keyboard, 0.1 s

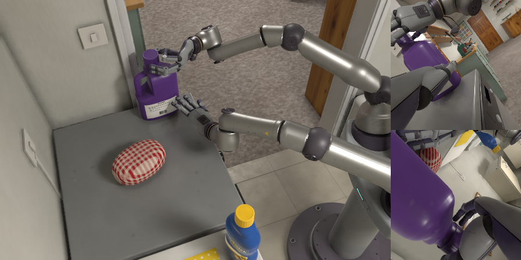R -192 897 1043, -98 -17 -12, 12 0 -99, 72, tips 17 7 137, 27 96 138, 5 96 138, -11 31 88. L -58 1156 961, -30 87 39, 52 49 -70, 34, tips 61 -114 82, 33 -159 105, 5 -170 111, -22 -160 106. Camera 2013, -4 78 63, 100 5 0

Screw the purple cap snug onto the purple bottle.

R> w1 x2 thumb 0 3 0 middle 0 -2 0 L> middle 0 -1 -1
